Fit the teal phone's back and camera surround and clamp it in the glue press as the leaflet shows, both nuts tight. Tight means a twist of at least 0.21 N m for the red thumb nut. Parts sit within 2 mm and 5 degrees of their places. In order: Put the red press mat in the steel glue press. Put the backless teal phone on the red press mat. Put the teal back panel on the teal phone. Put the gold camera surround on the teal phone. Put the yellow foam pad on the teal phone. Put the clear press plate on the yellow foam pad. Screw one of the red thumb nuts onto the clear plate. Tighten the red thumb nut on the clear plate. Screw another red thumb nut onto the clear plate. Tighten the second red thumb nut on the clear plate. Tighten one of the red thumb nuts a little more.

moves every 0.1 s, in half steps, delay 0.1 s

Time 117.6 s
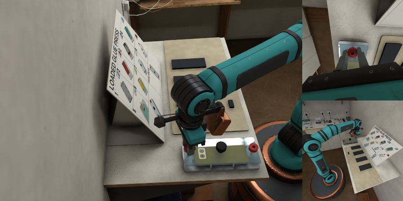C546 R520689380500600500470500595026

hold
hold
R496496498
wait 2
R496502500
R496506500
R496510500
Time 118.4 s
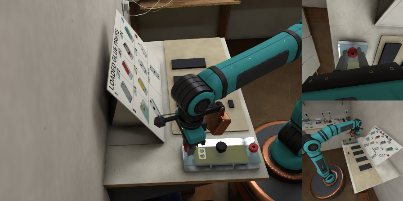C546 R520690380500600500470500595026

R496510498500508500500
R498506500500544500500
R498504500500586500500
R496500500500618500500
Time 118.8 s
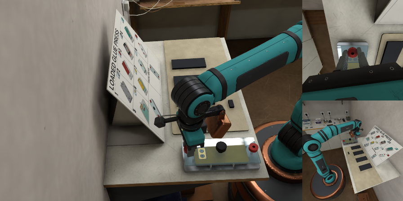C546 R520691380500600500489500599026

R496498500500632500500
R498498498500636500500
R498498498500638500500
R498498498500638500500
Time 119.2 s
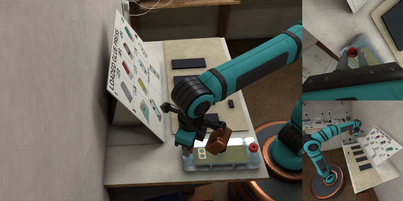C546 R520691380500600500560500580026

R498498496500638500500
R500498496500638500500
R500498496500638500500
R500498496500638500500
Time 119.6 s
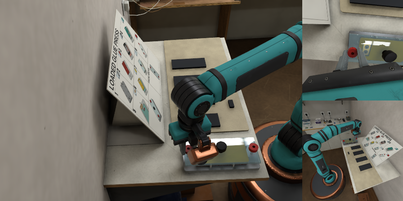C546 R520691380500600500599500514026

R502498496500638500500
R502498496500638500500
R504498498500638500500
R504498498500636500500
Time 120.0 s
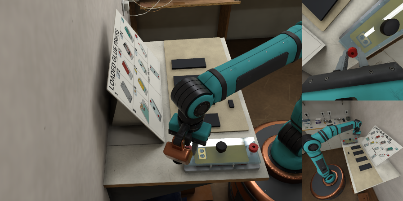C546 R520691380500600500580500439026

R504498498500636500500
R504498498500638500500
R504498500500638500500
R504498500500638500500
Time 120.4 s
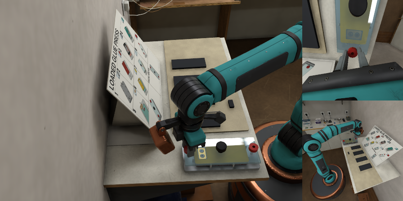C546 R520691380500600500514500401026

R504498502500638500500
R504498502500638500500
R504498502500638500500
R504498504500638500500
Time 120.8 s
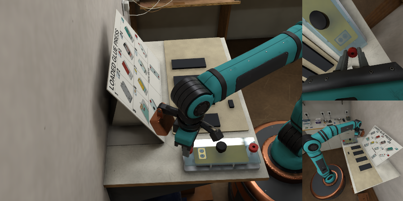C546 R520691380500600500440500420026

R502498504500638500500
R502498504500638500500
R502498504500638500500
R500498504500636500500
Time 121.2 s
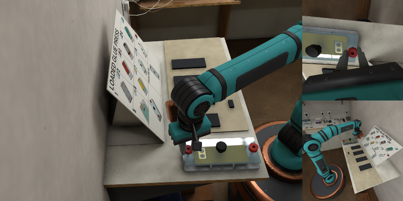C546 R520691380500600500401500486026

R500496504500636500500
R498496504500638500500
R498496504500630500500
R498496502500594500500
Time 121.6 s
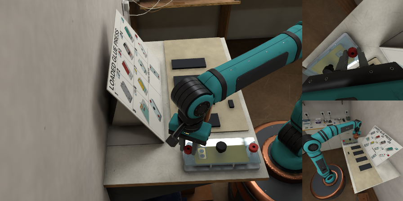C546 R520692380500600500419500559026

R498496502500552500500
hold
hold
hold
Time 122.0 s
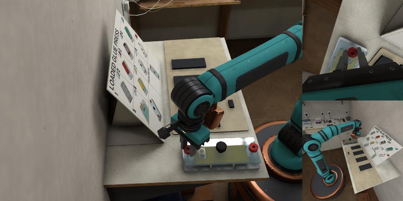C546 R520692380500600500435500576026

hold
R496496502500500500514
R496496502500500500509
hold
R498498500
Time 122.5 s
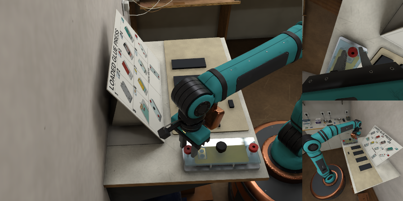C546 R520691380500600500435500576035

R498498500500476500500
R498498500500430498500
R498498500500388498500
R496496500500364500500
